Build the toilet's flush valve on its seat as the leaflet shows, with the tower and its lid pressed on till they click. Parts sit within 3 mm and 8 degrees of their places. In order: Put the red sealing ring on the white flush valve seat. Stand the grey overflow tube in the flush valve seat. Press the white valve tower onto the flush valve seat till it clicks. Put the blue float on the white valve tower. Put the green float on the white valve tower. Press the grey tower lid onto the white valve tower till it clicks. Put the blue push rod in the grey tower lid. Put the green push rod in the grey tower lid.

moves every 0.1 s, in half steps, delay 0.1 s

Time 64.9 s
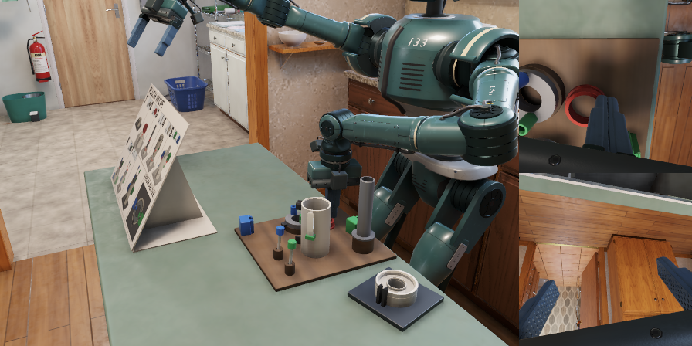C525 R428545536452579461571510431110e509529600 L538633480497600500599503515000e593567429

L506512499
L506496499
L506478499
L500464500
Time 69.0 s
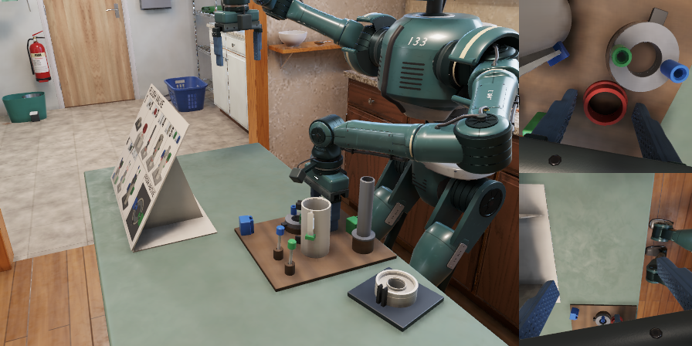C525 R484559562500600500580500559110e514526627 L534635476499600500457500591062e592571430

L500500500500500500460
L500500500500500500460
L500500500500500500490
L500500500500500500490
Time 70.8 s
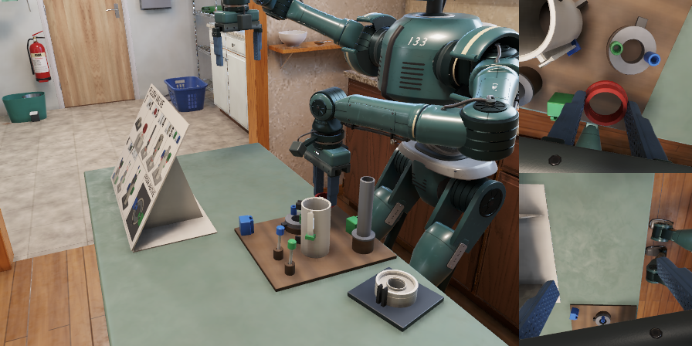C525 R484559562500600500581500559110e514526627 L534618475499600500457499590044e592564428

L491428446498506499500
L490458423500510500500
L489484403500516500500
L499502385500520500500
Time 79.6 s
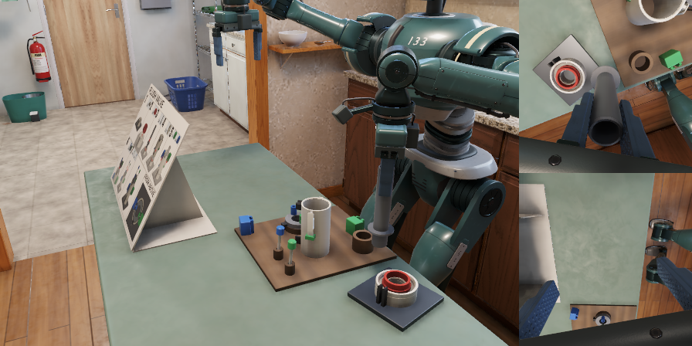C525 R484559562500600500580500559110e514526627 L555594430499600501523499597028e627555420

L517510412498504499500
L511522442
L506526470
L502520489
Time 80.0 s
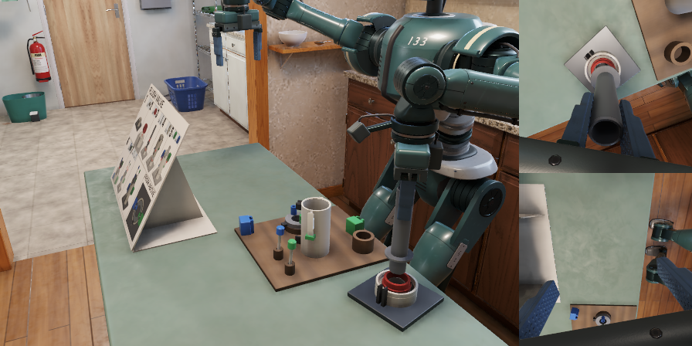C525 R484559562500600500580500559110e514526627 L559597415499600501525499597028e632556421

hold
hold
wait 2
L499508502502500501500
L499516502e506498499
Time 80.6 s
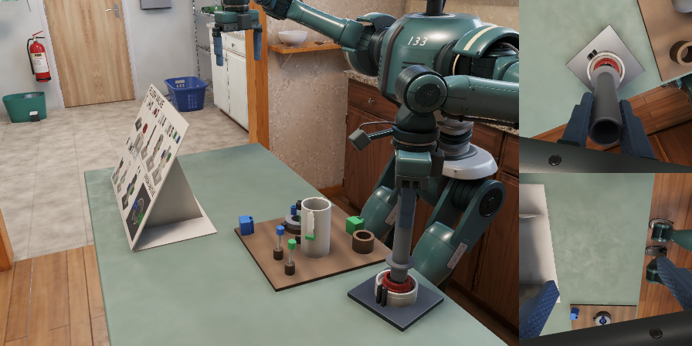C525 R484559562500600500581500559110e514526627 L559598414499600500525500597028e632556421

L500522500e506498499
L500522500e506498499
L500522500
L500520500
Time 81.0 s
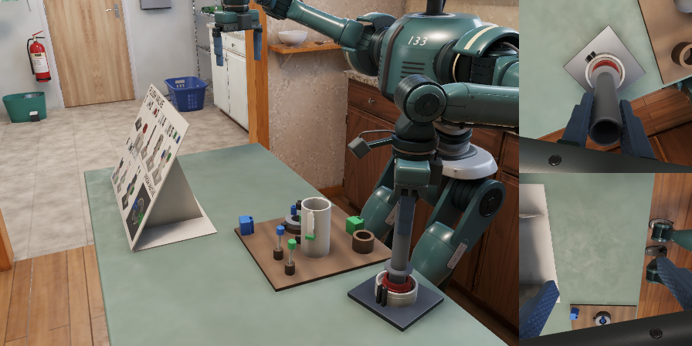C525 R484559562500600500580500559110e514526627 L559602414499600501525499597028e633556421

L501522498
L500520500
L500512500
hold
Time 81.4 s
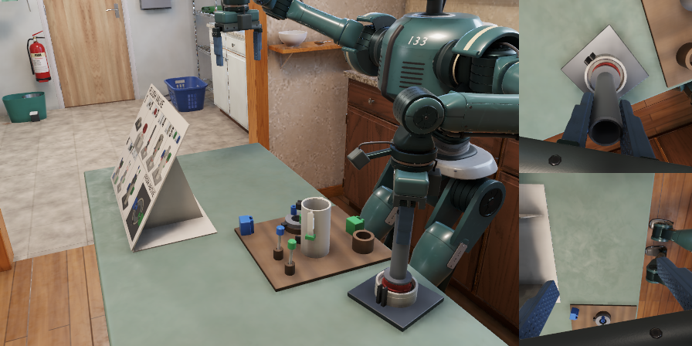C525 R484559562500600500581500559110e514526627 L559607414499600501525499597028e633557421

hold
L500502500500500500514
hold
hold
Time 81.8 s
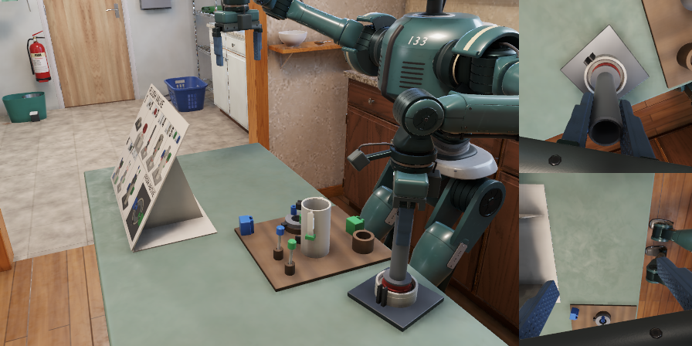C525 R484559562500600500580500559110e514526627 L559607414499600501525500597028e633557421

hold
L500500500
hold
L500490500
L500472500
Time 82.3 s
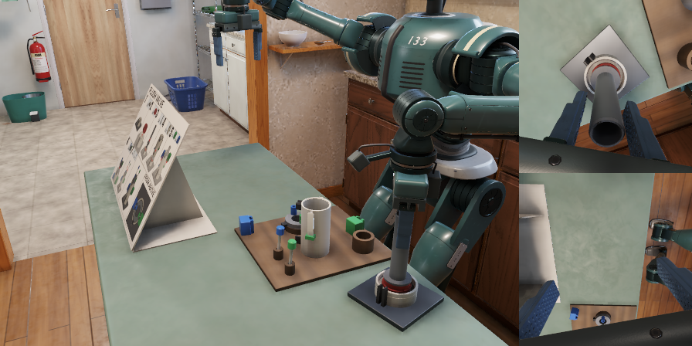C525 R484559562500600500581500559110e514526627 L559607414499600501525500597042e633557421

L500452500
L500440500
L496440502500502500540
L490454510500502500540
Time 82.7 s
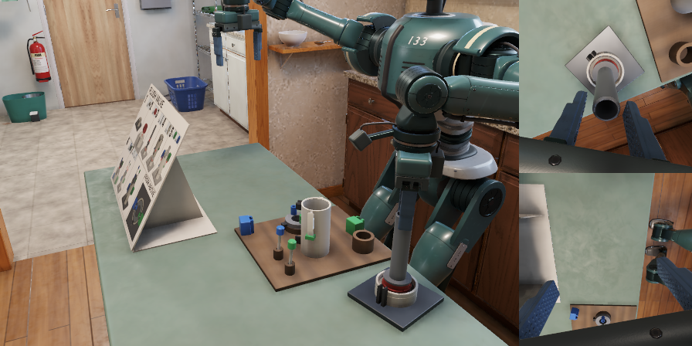C525 R484559562500600500581500559110e514526627 L559597414499600501525500597043e633555421

L475472529500504500540
L456490550500506500535
L440508570500508500500
L429522582500508500500
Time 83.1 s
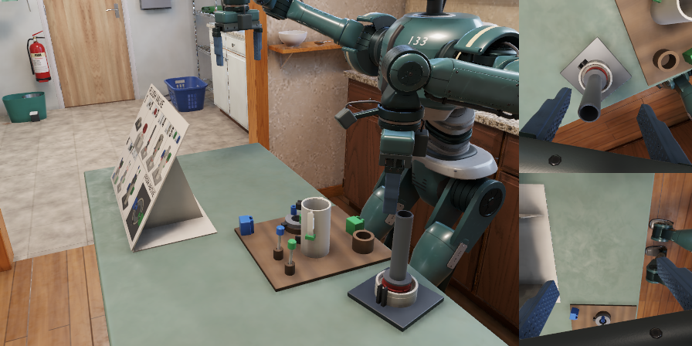C525 R484559562500600500580500559110e514526627 L552592421499600501529500596079e627554420

L423530588500510500500
L420532591500510500500e412504512
L427536585500510500500e415502517
L432534577500508500500
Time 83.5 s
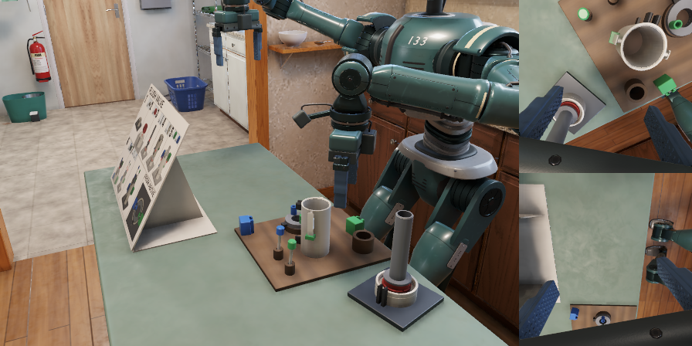C525 R484559562500600500580500559110e514526627 L536598440499600500535500594092e610556422

L449534560500506500500
L467532541500506500500
L484524520
hold
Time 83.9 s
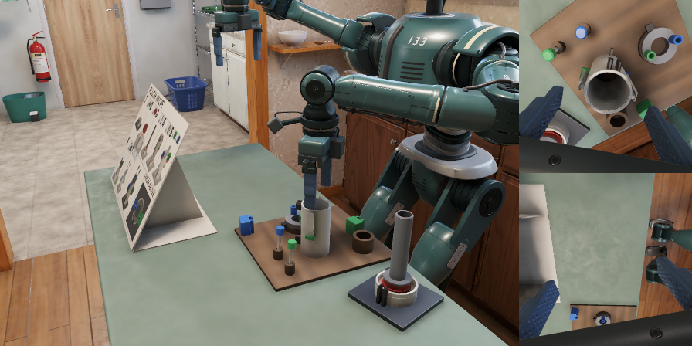C525 R484559562500600500580500559110e514526627 L526605450500600500540500592092e597557426

L497502501
hold
hold
L500514500
L500528500499498502500
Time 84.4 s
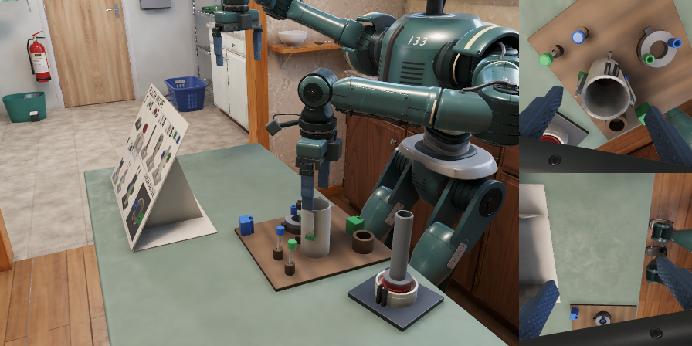C525 R484559562500600500580500559110e514526627 L526606451499600500540500592092e596558426

L503540499
L501540498502498501500
L500538500
L500530500
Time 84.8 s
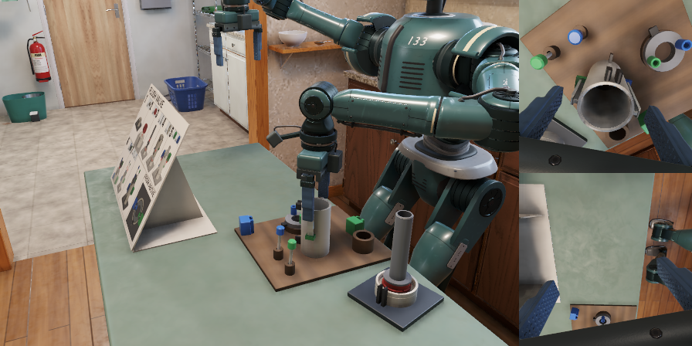C525 R484559562500600500580500559110e514526627 L526613451499600500539500592092e597561426

L500518500
L500506500
hold
L500500500500500500460
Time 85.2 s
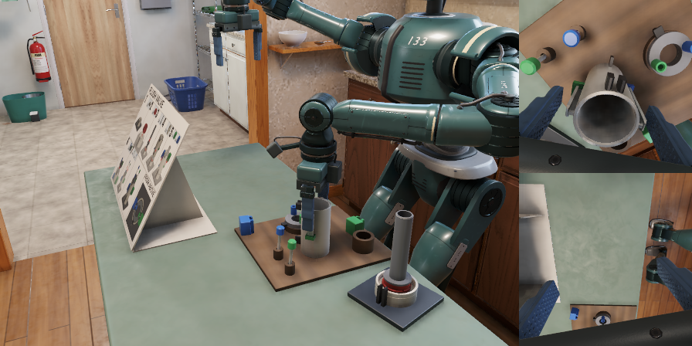C525 R484559562500600500581500559110e514526627 L526617451499600501538500592092e597563426

L500500500500500500460
L500500500500500500460
L500498500500500500460
L500498500500500500490
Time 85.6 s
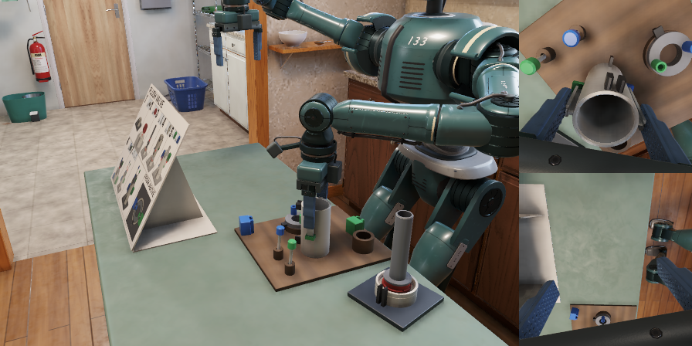C525 R484559562500600500581500559110e514526627 L526617451499600501538500592074e597563426

L500498500500500500490
L500496500500500500490
L500480500
L500460500
L500450500
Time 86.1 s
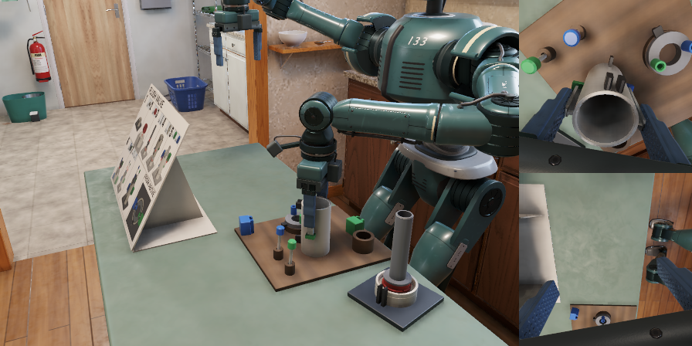C525 R484559562500600500581500559110e514526627 L526615451499600501538500592074e597562426

L500456500
L500472500
hold
hold
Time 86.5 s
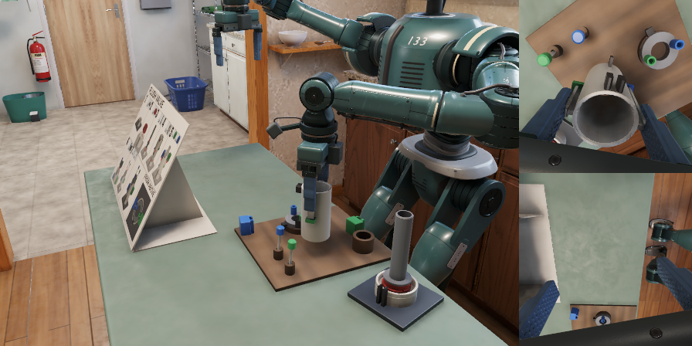C525 R484559562500600500580500559110e514526627 L526607451499600501538500592074e597559426

hold
L500480500
L502456497
L510428485498498499500
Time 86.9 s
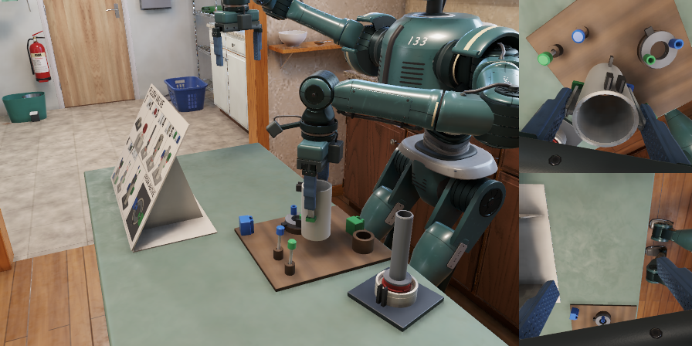C525 R484559562500600500580500559110e514526627 L526606451499600501538500592074e597559426

L525414471498490499500
L540404452500468500500
L554410435500444500500
L563422427500428500500
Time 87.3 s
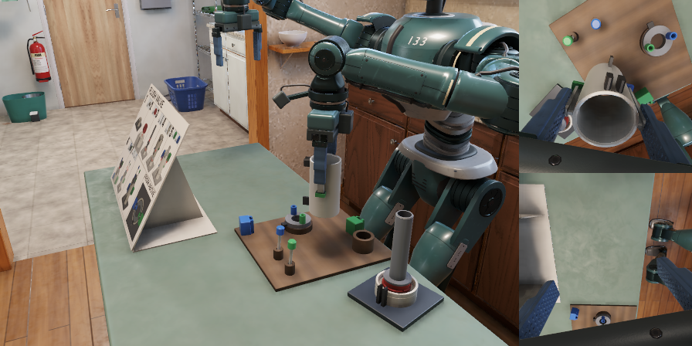C525 R484559562500600500580500559110e514526627 L531589445499600500529500596074e601552424

L569432421500420500500
L570440419500420500500e570472490
L568444418500420500500e565470494
L563454427500430500500e558484496
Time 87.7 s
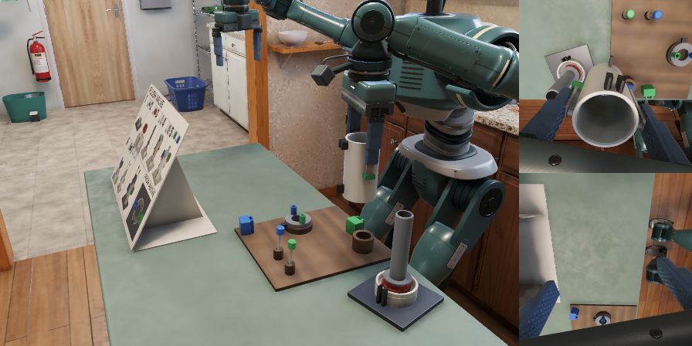C525 R484559562500600500581500559110e514526627 L545574429498600500475499597074e615547422

L556470436500444500500
L543500452500464500500
L528530466500482500500
L514562483500494500500
